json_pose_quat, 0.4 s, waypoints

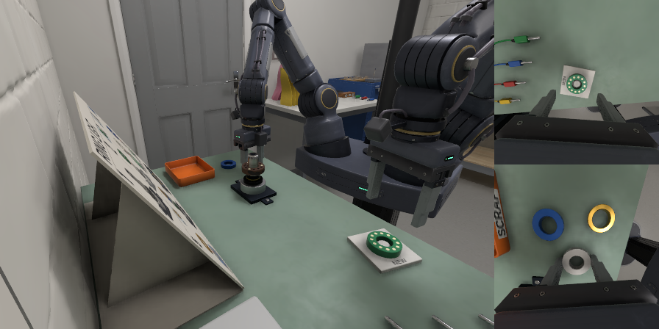R 368 -219 893, 0 0 -100, -100 1 0, 53. L 442 203 983, -1 0 -100, -35 -94 0, 79. Base. Camera 875 302 1223, -62 -67 -41, -73 68 0
{"right": {"position": [0.368, -0.219, 0.893], "rotation": [0.000, 0.705, -0.709, -0.001], "gripper": 0.053}, "left": {"position": [0.442, 0.203, 0.983], "rotation": [0.000, -0.985, 0.175, 0.003], "gripper": 0.079}, "base": [0.000, 0.000, 0.000]}

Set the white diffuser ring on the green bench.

{"right": {"position": [0.368, -0.218, 0.893], "gripper": 0.072}}
